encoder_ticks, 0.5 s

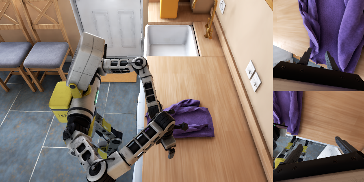R joints 125 49 -103 90 -68 100 -166, 457 -257 1152, 5 3 -100, 46 -89 0, 110. L joints 100 -3 -106 78 89 -102 70, 451 14 974, 16 47 -87, -11 -86 -49, 46. Torso joints 417. Base. Camera 387 -644 1998, -6 64 -77, 100 4 -4
3466,2601,876,3072,1275,3190,160,110,3191,2012,841,2938,3062,885,2839,46,417,0,0,2048

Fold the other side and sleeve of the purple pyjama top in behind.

3466,2601,876,3072,1275,3190,160,110,3248,2185,934,2947,3140,934,2696,80,417,0,0,2048
